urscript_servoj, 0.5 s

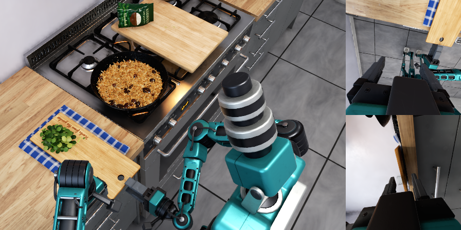R joints 58 -2 -115 100 -31 -113 -164, 406 72 922, 100 2 -1, -1 0 -100, 43. L joints 110 60 -82 112 109 -109 56, 379 259 1130, 0 0 -100, 0 -100 0, 94. Torso joints 209. Camera 43 445 2038, 30 -50 -81, -82 -57 5
servoj([1.0046, -0.0391, -2.0141, 1.7479, -0.5371, -1.9644, -2.8689]) # right
rq_move(138) # right
servoj([1.9175, 1.0428, -1.4364, 1.9531, 1.9100, -1.8987, 0.9809]) # left
rq_move(0) # left
set_torso([0.209])

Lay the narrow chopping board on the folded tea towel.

servoj([1.0490, 0.0393, -2.1246, 1.9415, -0.6099, -1.9291, -2.8554]) # right
rq_move(0) # right
